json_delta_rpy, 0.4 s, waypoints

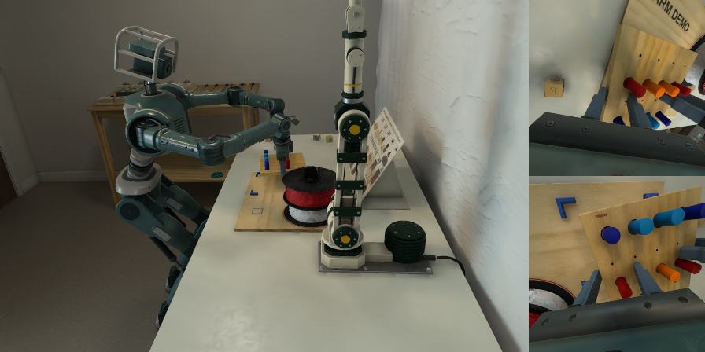R 546 -189 101, -1 22 -98, 0 98 22, 57. L 544 -44 101, 1 -39 -92, 0 -92 39, 38. Base. Camera 483 -1679 786, -1 90 -44, 100 -2 -6

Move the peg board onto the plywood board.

{"right": {"position": {"x": -0.9, "y": 9.6, "z": 2.7}, "rotation": {"roll": 1.8, "pitch": -0.1, "yaw": 0.5}, "grip": 0.50}, "left": {"position": {"x": -2.3, "y": -9.7, "z": 3.0}, "rotation": {"roll": -1.9, "pitch": -0.2, "yaw": -0.5}, "grip": 0.32}, "base": {"forward": -0.6, "left": 6.5, "turn_left": -2.0}}
